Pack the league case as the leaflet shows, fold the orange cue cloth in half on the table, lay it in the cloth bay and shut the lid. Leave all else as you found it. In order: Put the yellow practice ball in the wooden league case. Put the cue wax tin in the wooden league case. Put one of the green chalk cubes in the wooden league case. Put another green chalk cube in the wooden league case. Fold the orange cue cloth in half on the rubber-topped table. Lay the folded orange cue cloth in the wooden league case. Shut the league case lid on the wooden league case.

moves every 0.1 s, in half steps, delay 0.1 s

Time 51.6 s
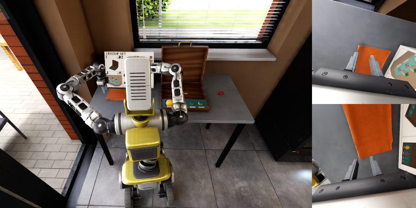C544 R462696492500600501504499600034e530635469 L397697495500600501504499600034e366645430

hold
hold
hold
R503536494 L504534496501500499500
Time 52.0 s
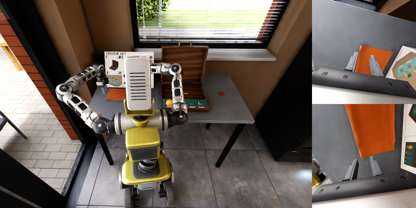C544 R462697492500600500504500600034e530635469 L397697494500600500504500600034e365645430

R508568488503500500500 L505568491503502500500
R508576491 L504578493
R504564493 L504564496e493518502
R503544497 L503542497e497508500
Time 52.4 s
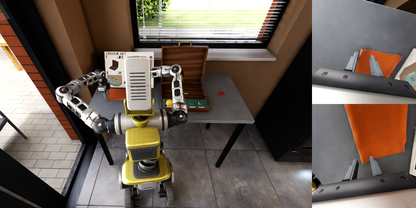C544 R463708490500600501504499600034e531638471 L398708493500600501505499600034e363649430

R500520500 L500520500e499502499
R500506506 L499506504
R500502508500502500490 L500502508500500500490
R500502511 L500502511
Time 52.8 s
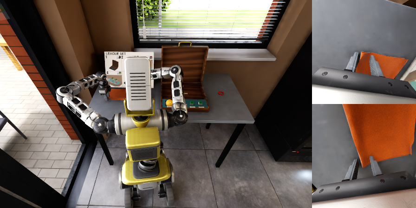C544 R463714490500600502504498600034e531640473 L398714493500600501504499600034e363650430

R500502511500500500479 L500502511500500500479
R500502511 L500502511
R500502511500500500493 L500502511500500500493
R500502511500500500493 L500502511500500500493
